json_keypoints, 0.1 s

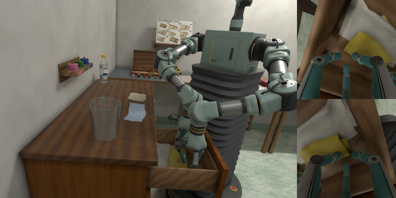R 436 78 56, 0 0 -100, -99 17 0, 33, tips 0 -24 146, 21 12 147, -21 12 146. L 526 187 57, 0 0 -100, 35 -94 1, 32, tips 0 24 146, 21 -12 146, -20 -12 147. Base. Camera 1093 532 565, -62 -70 -35, -77 64 7
{"right": {"points": [436.1, 78.1, 176.0, 462.4, 73.4, 56.1, 410.5, 82.5, 56.0], "thumb": [0.0, -24.5, 146.4], "index": [21.0, 12.1, 146.6], "middle": [-21.2, 12.1, 146.4]}, "left": {"points": [525.4, 187.0, 177.3, 535.0, 162.3, 57.5, 516.8, 210.8, 57.2], "thumb": [0.0, 24.4, 146.2], "index": [20.7, -11.8, 146.2], "middle": [-20.4, -11.7, 146.6]}, "base": [0.0, 0.0, 0.000]}

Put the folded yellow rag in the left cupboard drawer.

{"right": {"points": [436.2, 78.2, 179.3, 462.4, 73.3, 59.3, 410.1, 82.5, 59.3], "index": [21.0, 12.2, 146.7], "middle": [-21.5, 12.1, 146.4]}, "left": {"points": [525.2, 187.1, 180.1, 534.5, 162.2, 60.2, 516.3, 211.0, 59.9], "thumb": [0.0, 24.5, 146.2], "index": [20.8, -11.8, 146.1], "middle": [-20.3, -11.6, 146.2]}, "base": [0.0, 0.1, 0.000]}
